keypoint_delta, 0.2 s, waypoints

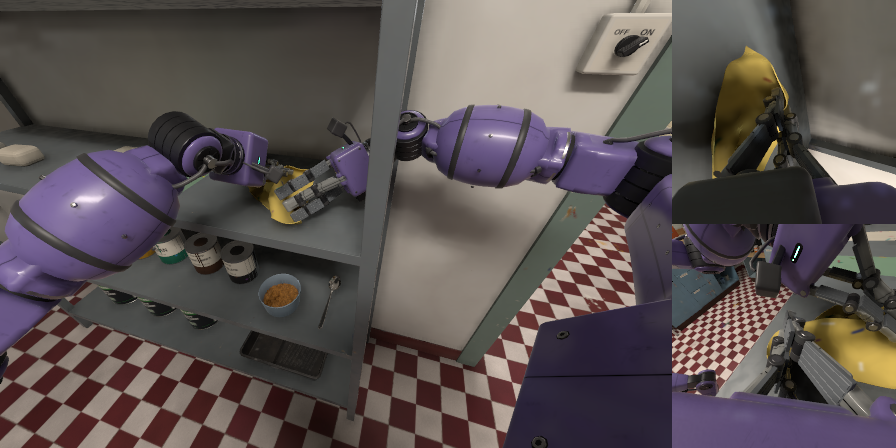R -84 272 402, -87 44 -23, -9 31 95, 0. L -138 264 537, 26 53 81, 17 -85 50, 0. Camera 1231, 0 62 78, 100 0 0

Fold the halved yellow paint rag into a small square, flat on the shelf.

R500501500500500500500500500 L501494503504478513496522487
